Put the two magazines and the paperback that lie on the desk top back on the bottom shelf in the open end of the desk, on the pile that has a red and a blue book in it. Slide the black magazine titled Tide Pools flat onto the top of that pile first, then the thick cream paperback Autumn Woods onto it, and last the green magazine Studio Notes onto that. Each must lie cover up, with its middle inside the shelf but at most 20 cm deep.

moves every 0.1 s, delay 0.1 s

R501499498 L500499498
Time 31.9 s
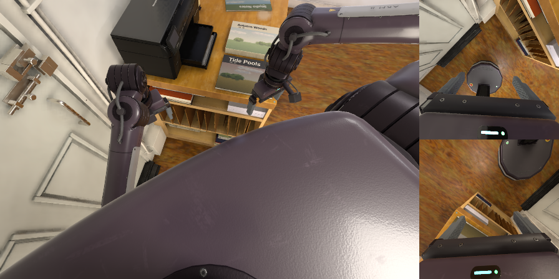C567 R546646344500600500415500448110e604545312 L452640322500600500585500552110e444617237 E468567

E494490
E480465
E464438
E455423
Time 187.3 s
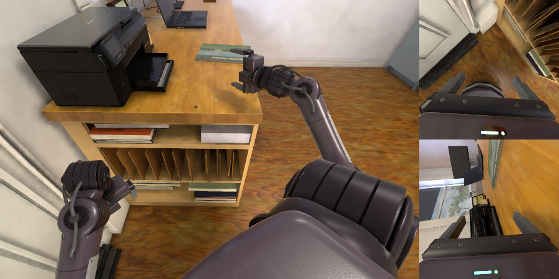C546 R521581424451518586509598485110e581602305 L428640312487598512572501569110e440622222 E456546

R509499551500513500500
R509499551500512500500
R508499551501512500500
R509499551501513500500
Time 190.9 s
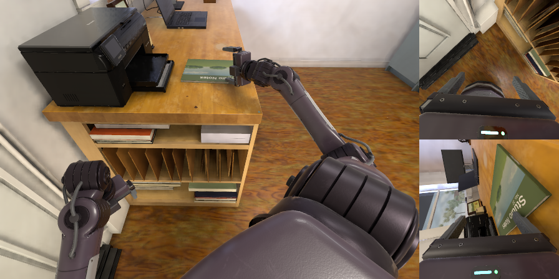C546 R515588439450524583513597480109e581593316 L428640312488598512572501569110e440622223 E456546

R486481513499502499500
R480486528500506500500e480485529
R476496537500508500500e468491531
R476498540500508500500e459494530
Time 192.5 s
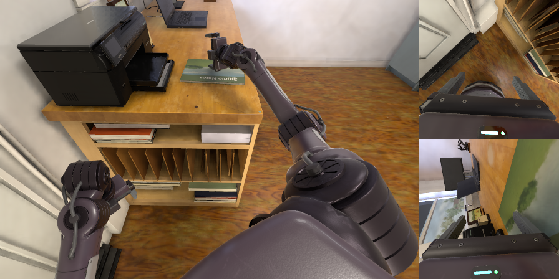C546 R501586464458526587512597477110e560585334 L428639312488598512572501569110e440622222 E456546

R502510476500496500500
R500508458499494499500
R500508450498493498500e535508476
R499508449498492499500
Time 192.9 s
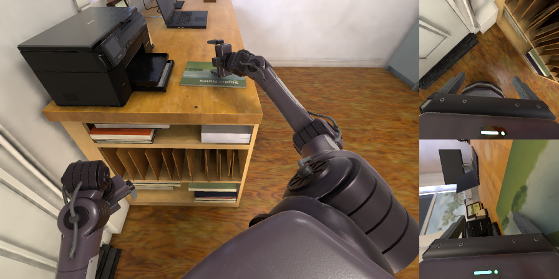C546 R502588452451524584513597479108e572588327 L428640312488598512572500569110e440622223 E456546

R498508448498492499500
R497508448498493498500
R498508448498493498500
R499508448498492499500
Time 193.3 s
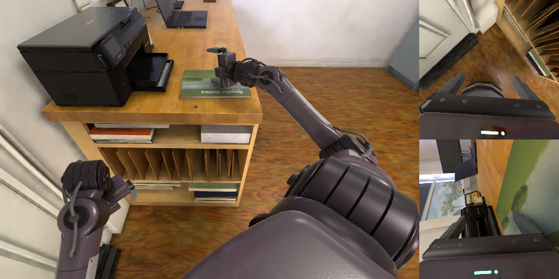C546 R501587431443524579515597481108e583592314 L428639312488598512572501569110e440622223 E456546

R499508448498492499500
R498508448497492499500
R498508448497492499500
R499508451498493498500
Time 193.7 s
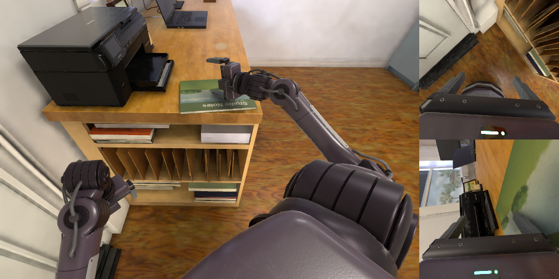C546 R500587406434524571517597483108e588598300 L428639312488598512572501569110e440622223 E456546

R499508461498494498500
R500506473
R503494481498497499500
R509482484498498500500
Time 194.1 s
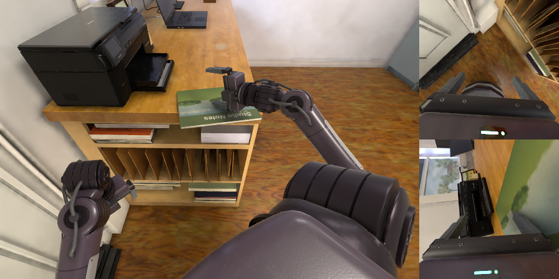C546 R501587395431525568519597484109e590601292 L428639312488598512572501569110e440622223 E456546

R522481478501499502500
R534491469502500502500
R540497465502500503500
R540499465503499503500
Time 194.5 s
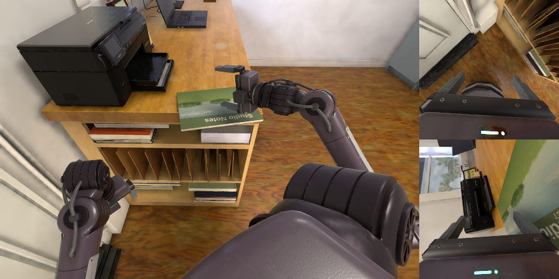C546 R512582384430522567517597485110e590604276 L428639312488598512572501569110e440622223 E456546

R540500465503499503500
R540500465503499503500
R537502467504499504500
R533508470504500504466
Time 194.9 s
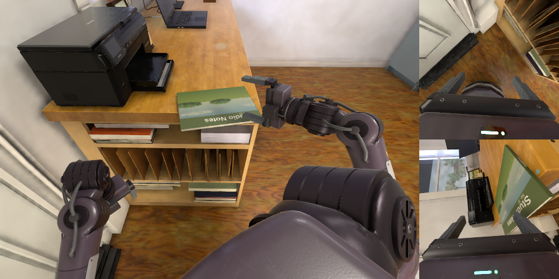C546 R529582369428516568512599490110e585606254 L428639312488598512572501569110e440622223 E456546

R523521477504500504500
R512534484505499505500
R505544490505499506500
R502545492505500506500
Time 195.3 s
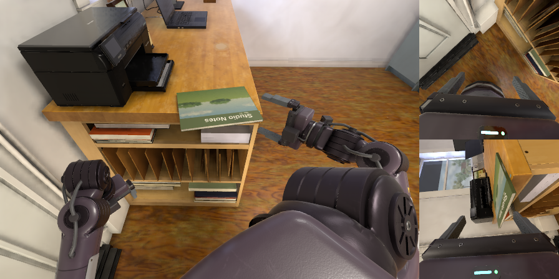C546 R537597360427505568504600497096e575608240 L428639312488598512572501569110e440622223 E456546

R500528495
R500509497
hold
R500499499500500500500
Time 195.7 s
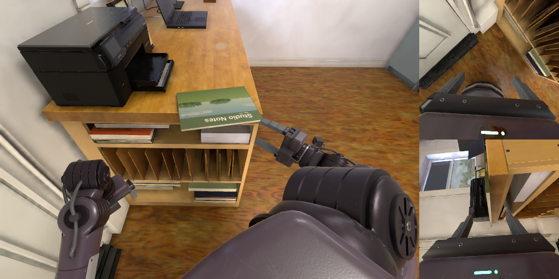C546 R538604359427501568501600500076e572609237 L428639312488598512572501569110e440622223 E456546

hold
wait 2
R494499508500499500461
R487500518500497500500
R484500521500496500500
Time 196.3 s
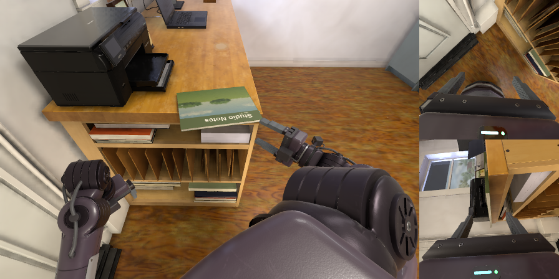C546 R536604362426500567501600500076e573611242 L428639312488598512572501569110e440622223 E456546

R484500520500497500500
R484499520500497500500
R484499520500497500500
R484499520500497500500
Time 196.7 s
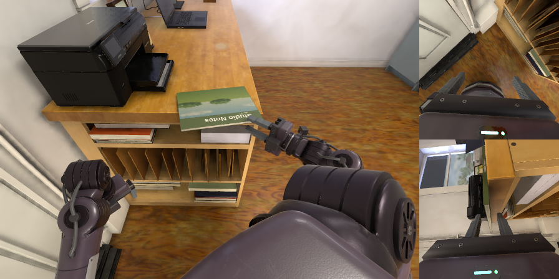C546 R529604371422500563501600500037e576613254 L428639312488598512572501569110e440622223 E456546

R485500519500497500500
R491500511
hold
R500498498
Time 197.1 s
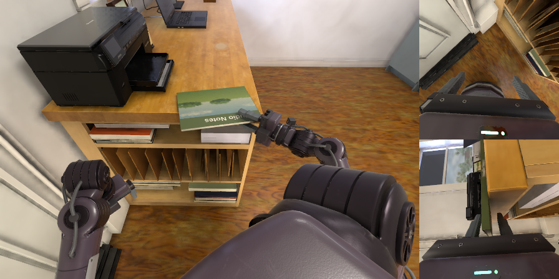C546 R524605378420500560500600500037e577614261 L428639312488598512572501569110e440622223 E456546

R500498499500500499464
R500499499
hold
hold
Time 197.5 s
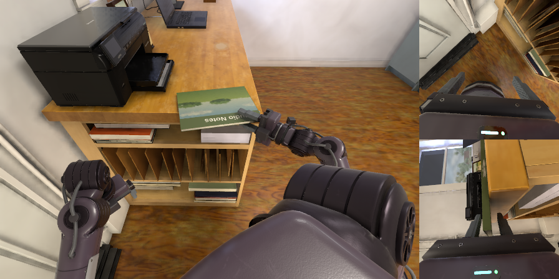C546 R524605378420501560501600500036e578614261 L428639312488598512572501569110e440622223 E456546

hold
hold
R500500499500500500500
hold
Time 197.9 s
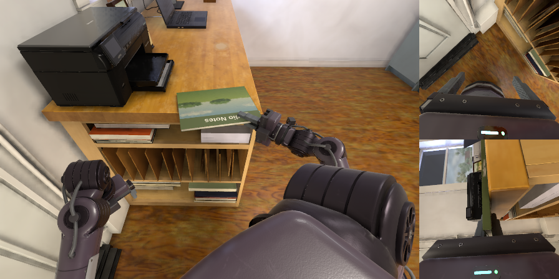C546 R524604378420500560500600500010e577614261 L428639312488598512572501569110e440622223 E456546

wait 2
R500492496
R500484493
R500477491
R500477492
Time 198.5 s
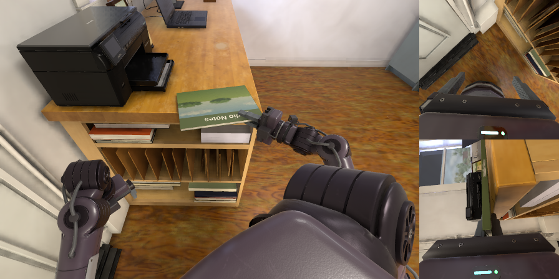C546 R524599375420503560503600498010e579613260 L428639312488598512572501569110e440622223 E456546

R499484495
R499492498
hold
hold
hold
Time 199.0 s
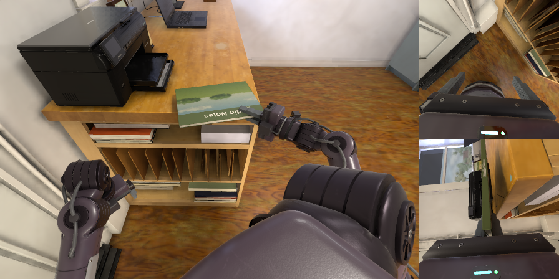C546 R523596375420503560503600499010e579613260 L428639312488598512572501569110e440622223 E456546

R500496498502500503500
R501496487503498503500e494502492
R503497467502495503500e496497478
R505497453501493502500e498491467
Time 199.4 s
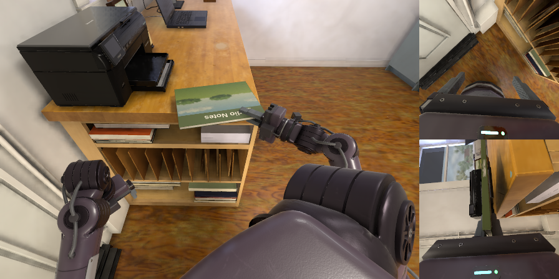C546 R524596368418501557501600500010e578612254 L428640312488598512572501569110e440622222 E456546

R505497449501492502500e498488465
R504497449502492502500e497487465
R504498450502492501500e496485466
R505499451501493501500e496483467
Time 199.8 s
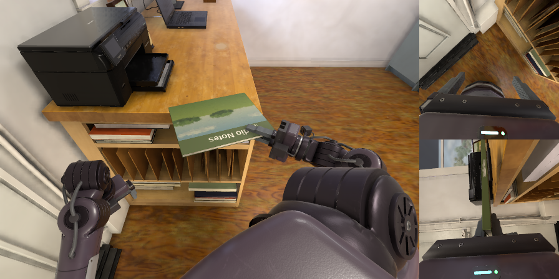C546 R526596346411501546501600501010e578606239 L428640312488598512572501569110e440622223 E456546

R505501452501493502500e495482469
R503512462501494502500e496485477
R502529478e499491489
R501543491500499502500e501497498
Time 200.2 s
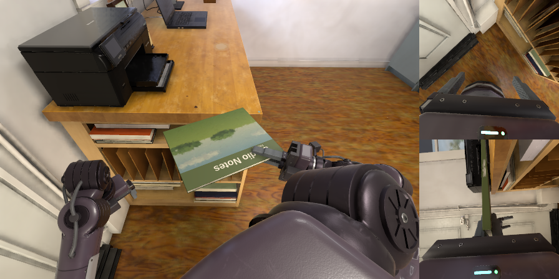C546 R527603331408501539502600501010e577599229 L428640312488598512572501569110e440622223 E456546

R501550497e504502506
R500552498e505504510
R500551498e505506513
R500550498e506507516
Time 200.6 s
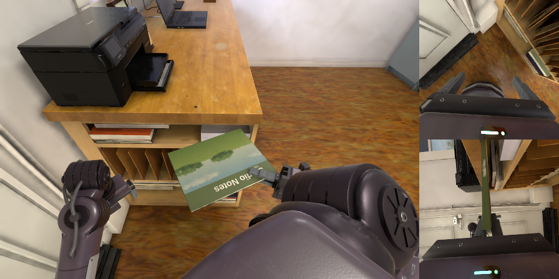C546 R528629331408501538501600500010e579600233 L428640312488598512572501569110e440622223 E456546

R500551499e506509519
R500551499e506510522
R500551499e506510526
R501551499e505511530
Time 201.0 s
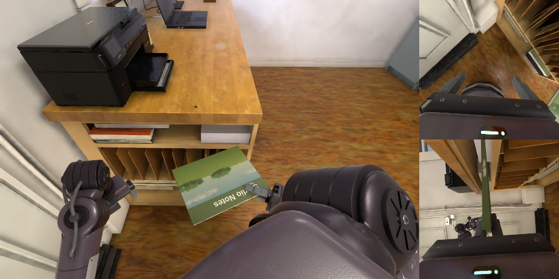C546 R528653330408501538501600500010e582604242 L428639312488598512572501569110e440622223 E456546

R501550500e504512534
R500538500e501508528
R500516499
hold
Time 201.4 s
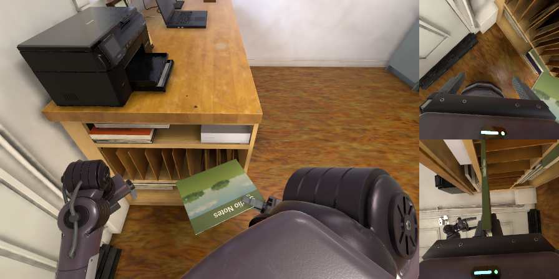C546 R528667330408501539501600500010e583608253 L428640312488598512572501569110e440622223 E456546

hold
R499497499
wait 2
R499496500
hold
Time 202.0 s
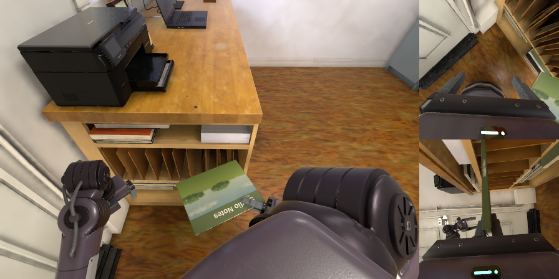C546 R528666331408501538502600500010e583608253 L428640312488598512572501569110e440622223 E456546

hold
R499497499
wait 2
R500500499 L500502499
R500504499e499508500 L500506499e500507501
R499509499e499514499 L500511499e500513501
